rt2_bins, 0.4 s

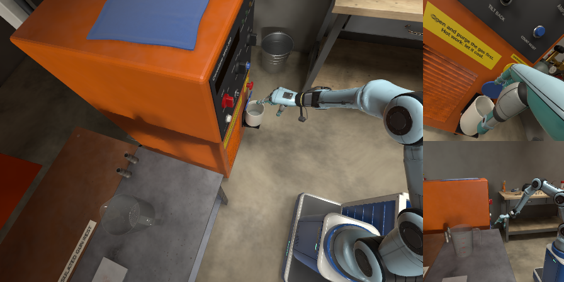R 707 -532 662, 38 -4 -92, 92 -11 38, 73, tips 18 -7 149, 18 117 150, 8 52 88, -12 48 78, -26 47 70. Camera 688 47 1581, 24 -31 -92, -93 -34 -13

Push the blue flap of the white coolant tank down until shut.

0 165 117 117 128 129 145 153 128 133 128 129 123 128 128 128 126 128 128 126 128 128 127
